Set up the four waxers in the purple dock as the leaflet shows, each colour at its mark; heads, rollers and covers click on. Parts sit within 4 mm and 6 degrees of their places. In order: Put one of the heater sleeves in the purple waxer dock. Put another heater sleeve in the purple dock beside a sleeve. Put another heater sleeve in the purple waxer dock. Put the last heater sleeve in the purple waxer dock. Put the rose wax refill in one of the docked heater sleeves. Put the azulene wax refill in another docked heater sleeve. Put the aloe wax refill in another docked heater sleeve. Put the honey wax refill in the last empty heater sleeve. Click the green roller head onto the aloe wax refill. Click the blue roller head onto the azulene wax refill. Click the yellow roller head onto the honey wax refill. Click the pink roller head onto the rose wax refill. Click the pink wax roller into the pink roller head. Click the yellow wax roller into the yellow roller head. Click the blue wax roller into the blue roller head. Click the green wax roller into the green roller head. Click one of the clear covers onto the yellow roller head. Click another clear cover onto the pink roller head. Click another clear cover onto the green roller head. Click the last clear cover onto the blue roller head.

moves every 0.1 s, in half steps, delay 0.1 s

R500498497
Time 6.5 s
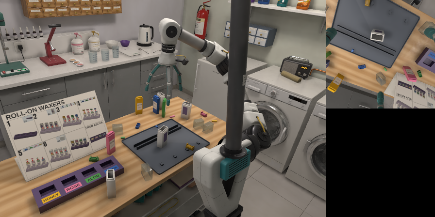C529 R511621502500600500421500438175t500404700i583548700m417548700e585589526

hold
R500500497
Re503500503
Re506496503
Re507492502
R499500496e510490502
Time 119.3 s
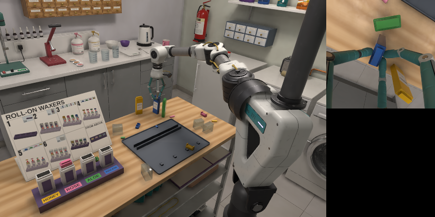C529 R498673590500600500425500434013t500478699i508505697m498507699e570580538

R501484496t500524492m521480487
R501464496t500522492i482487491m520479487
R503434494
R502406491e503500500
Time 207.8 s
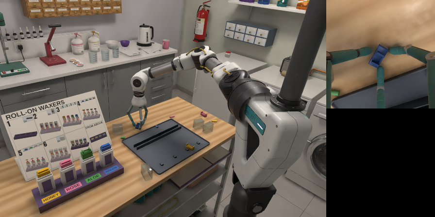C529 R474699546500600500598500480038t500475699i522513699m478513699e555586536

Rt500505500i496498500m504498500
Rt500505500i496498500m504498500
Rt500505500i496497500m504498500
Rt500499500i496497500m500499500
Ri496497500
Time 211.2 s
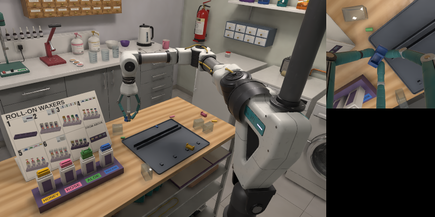C529 R466662505499600501590502456020t500481699i512508698m488508698e552584535

R468474383500536500500
R468476383501536501500
R467476384501534501500
R467478384501532501500t500513496i498491499m500492499
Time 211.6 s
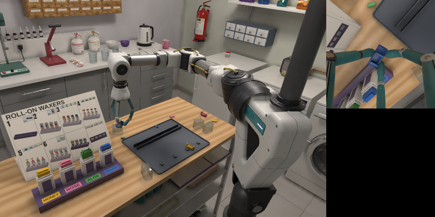C529 R459658484499600502578502437020t500481699i512508698m488508698e537588530

R467482387501530501500
R469494394501522501500
R472506405500512500500
R479514427499506501500e453510466
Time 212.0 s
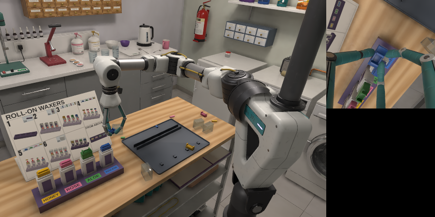C529 R453656465499600504566504425020t500481699i512509699m487508698e521591522

R486518447
R494516465
R499512477
R499508486
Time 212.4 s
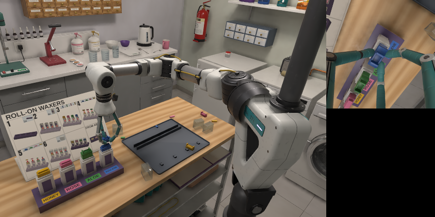C529 R450659455499600503565503424020t500481699i512509699m487508698e514593516

R500504492
hold
hold
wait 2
R503498500
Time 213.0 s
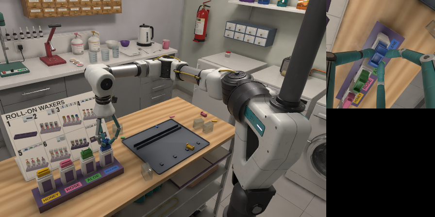C529 R450660454498600503565503424020t500481699i512509699m487508698e513594515

R503500500
R503502500499500499500
hold
R501502499499498499500
hold
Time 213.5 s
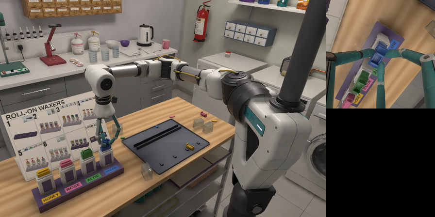C529 R450661454499600502565502424020t500481699i512509699m487508698e513594515

R504502498
R504502498
R504502498
R503502497
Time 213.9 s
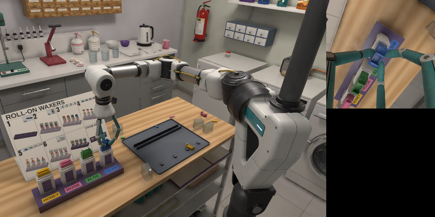C529 R450662454499600502566502425020t500481699i512509699m487508698e513594515

R503502497
R501502499
R501502499
R501502499
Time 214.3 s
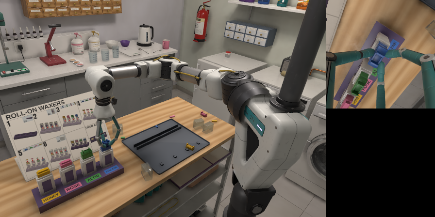C529 R450662454499600502566502425020t500481699i512509699m487508698e513594515

R503504497
R503504500
R503504500
R503506500
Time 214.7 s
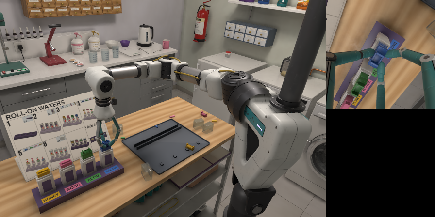C529 R450663454499600502566502425020t500481699i512509698m487508698e513595515

R501498499
hold
hold
hold
hold
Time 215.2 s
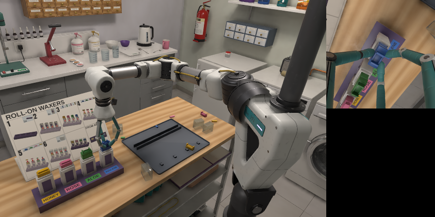C529 R450663454499600502566502425019t500481699i512509698m488508698e513595515

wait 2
Rt500523492i489484494m509486495
R504498498t500530488i480479488m518481489
Rt500531487i480478488m519480489
R503498497t500528489i482478489m518480490
R503500497m516480491
hold
R501502499
Ri484477490m515480491
R501504499
Ri485477490m514480492
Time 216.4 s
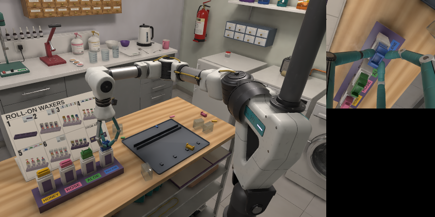C529 R450663454499600502566502425017t500482699i510508698m490507698e513595515

R501506499
Ri486476490m513480492
R501508499
R501508499m511480492
R503510500
R503510500i487476491
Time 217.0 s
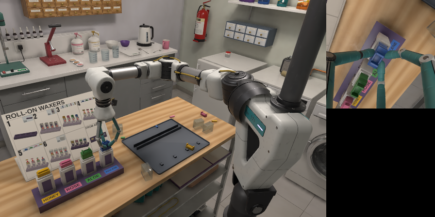C529 R450664454499600502566502425016t500481699i510508697m490507697e513595515

R503510500
R503510500i488477491m510480493
R503510500
Rm509479493
R503512500
R503514500
hold
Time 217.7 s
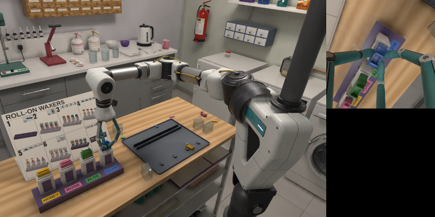C529 R450664454499600502566502425016t500480699i510507697m490506697e513595515

hold
R501510501500500497500
R501508501
R500504500
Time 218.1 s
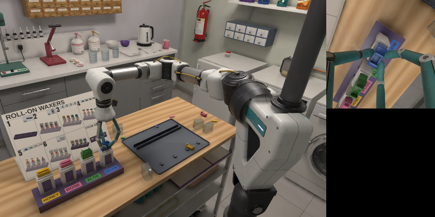C529 R450664454499600502566502425016t500480699i510507697m490506697e513595515

R500502500
R503500500
R503496500
R504494498
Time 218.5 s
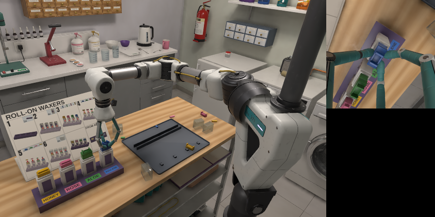C529 R450664454500600502566501425016t500480699i510507697m490506697e513595515

R503492497
R503492497t501530489i488478492m508480494
R503492497
hold
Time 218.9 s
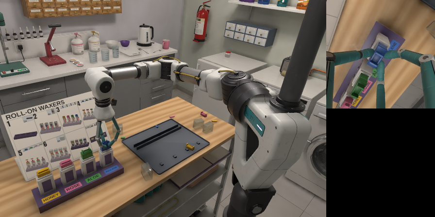C529 R450664454500600502566501425016t500480699i509507697m490506697e513595515

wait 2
Rt500523492i491484494m507485495
Rt500508498i497494499m502495499
Rt500499500i501500500m499500500
Rt500499500i501500500m499500500
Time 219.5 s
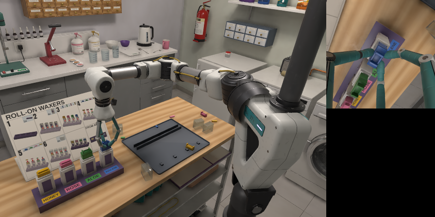C529 R450663454500600502566501425017t500480699i510507698m489507698e513595515

Rt500499500i501501500m498501500
Rt500499500i502501500
Rt500495500i507503500m493503500
Rt500490500i513506501m486507501
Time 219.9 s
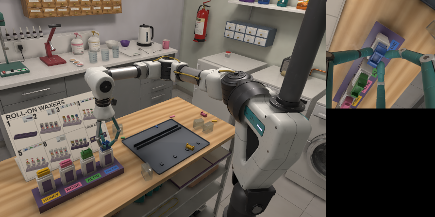C529 R450663454500600502566501425022t500477699i512509698m487508698e513595515

Rt500493500m488506501
Rt500498500i507503501m494504501
Rt500502500
hold
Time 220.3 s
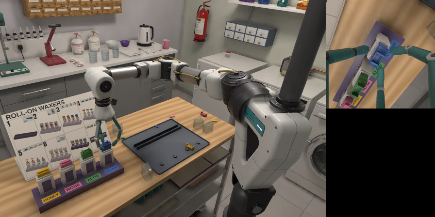C529 R450663454500600502566501425046t500469699i524515699m475515699e513595515

Ri501500500
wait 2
R506478500
R511460502500504500500
R533446514499512501500
R558450528499520501500i499500500m500499500
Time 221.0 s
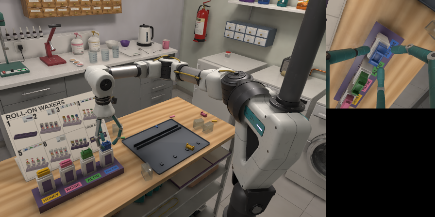C529 R450660455500600502566501424046t500470699i525515700m475515699e513594515

R583468542499528501500t500505499i493496498m506496498
R596488546499534499500t500501500i499500500m500499500
R602508546499540499500
R600516544499542499500m497502501
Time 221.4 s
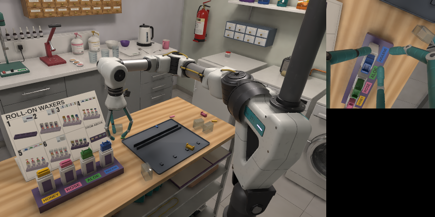C529 R463654461499600501553501415038t500473699i521512698m478513698e525591524

R601520543500542500500
R600520544501542499500i501500500
R601522546500542497500
R600522544500542497500
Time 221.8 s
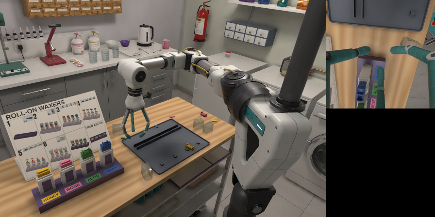C529 R481658470499600501529501404044t500472699i524514699m475514699e543587532

R601520543499542499500
R601518543500540500500e624456518
R601520543500540500500
R601520543500542500500
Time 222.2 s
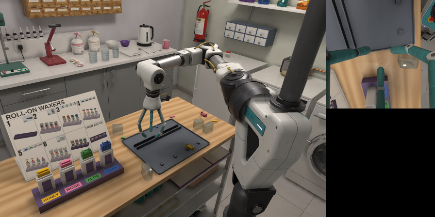C529 R499662478499600501503501400044t500472699i525514699m475514699e564579537

R603522544499542499500
R603522544499542499500
R603522544500542500500
R601524543500540500500
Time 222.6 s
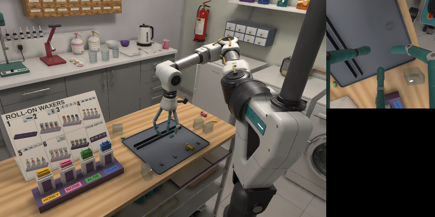C529 R518667487500600500476500403044t500472699i525514699m475514699e587571536

R601530543500538500500e621456456
R597540542500534500500e607464453
R587548538500530500500e586474459
R575552533501524499500e561482469
